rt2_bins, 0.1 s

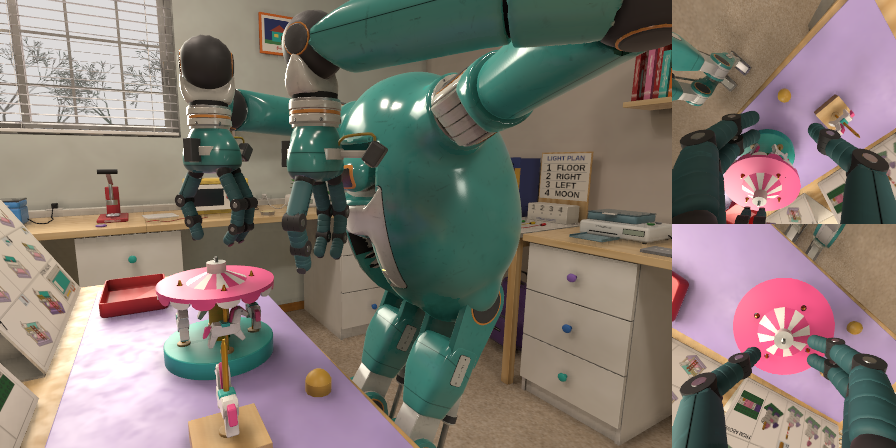R 449 138 197, 0 0 -100, -64 77 0, 51, tips 0 -34 145, 12 34 146, -12 34 146. L 356 298 190, 0 0 -100, 74 68 0, 53, tips 0 36 145, 12 -35 147, -12 -35 147. Base. Camera 537 723 298, -43 -89 -16, -90 44 0

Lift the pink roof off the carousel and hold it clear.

0 129 128 119 128 128 128 170 128 128 128 128 128 128 128 128 128 128 128 128 128 128 128 147 128 128 128 128 128 128 128 128 128 128 128 128
